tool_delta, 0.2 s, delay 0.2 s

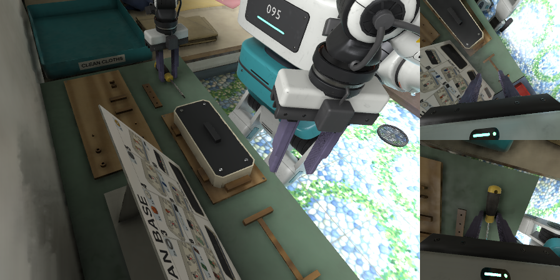R -95 574 808, 1 100 -1, 84 0 55, 38. L 169 354 278, 0 100 0, 100 0 -1, 50. Base. Camera 583, 7 74 67, 100 -9 0

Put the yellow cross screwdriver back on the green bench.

R500500494500500500512 B500500500
